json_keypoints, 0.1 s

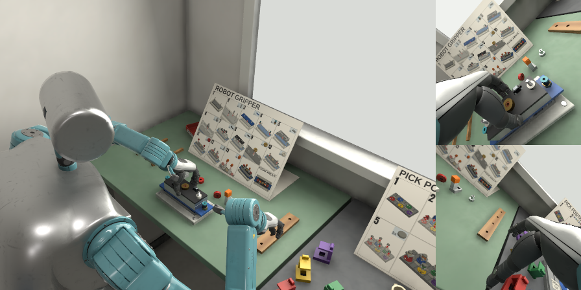R 488 -255 108, 0 0 -100, 100 0 0, 96, tips 15 -12 123, 21 106 124, 4 106 125. L 499 97 73, 0 0 -100, -100 -7 0, 53, tips 15 -13 124, 21 -81 126, 4 -82 125. Base. Camera -135 -732 970, 56 60 -57, 74 -67 3
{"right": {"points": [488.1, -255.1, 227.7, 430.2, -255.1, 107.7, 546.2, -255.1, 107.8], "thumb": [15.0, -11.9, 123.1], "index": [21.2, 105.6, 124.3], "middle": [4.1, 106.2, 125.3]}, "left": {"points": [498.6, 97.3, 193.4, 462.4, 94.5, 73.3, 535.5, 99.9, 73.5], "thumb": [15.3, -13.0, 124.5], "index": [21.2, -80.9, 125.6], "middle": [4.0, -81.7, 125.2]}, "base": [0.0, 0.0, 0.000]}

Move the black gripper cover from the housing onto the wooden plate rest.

{"right": {"points": [487.8, -255.3, 227.8, 429.9, -255.3, 107.8, 545.9, -255.3, 107.9]}, "left": {"points": [498.6, 97.3, 194.4, 470.2, 95.1, 74.3, 527.7, 99.4, 74.4], "thumb": [16.3, -33.2, 121.4], "index": [20.3, -65.8, 123.5], "middle": [3.9, -73.6, 124.2]}, "base": [-0.1, 0.2, 0.000]}
